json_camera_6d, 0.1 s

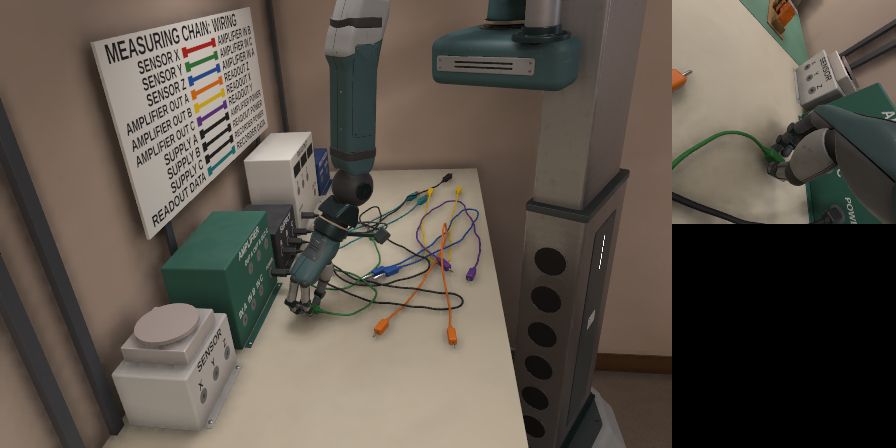R -48 152 952, -7 83 56, -67 38 -64, 14, tips 15 31 125, 24 57 126, 7 63 125. Base. Camera 567, -9 -89 -44
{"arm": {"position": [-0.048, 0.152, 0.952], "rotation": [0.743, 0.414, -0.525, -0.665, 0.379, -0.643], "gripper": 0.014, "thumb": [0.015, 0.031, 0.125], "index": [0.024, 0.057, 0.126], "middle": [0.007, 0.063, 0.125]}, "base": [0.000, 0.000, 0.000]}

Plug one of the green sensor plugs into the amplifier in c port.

{"arm": {"position": [-0.047, 0.153, 0.955], "rotation": [0.746, 0.412, -0.523, -0.663, 0.386, -0.641], "gripper": 0.000, "thumb": [0.019, 0.067, 0.109], "index": [0.021, 0.043, 0.119], "middle": [0.005, 0.046, 0.118]}, "base": [0.000, 0.000, 0.000]}
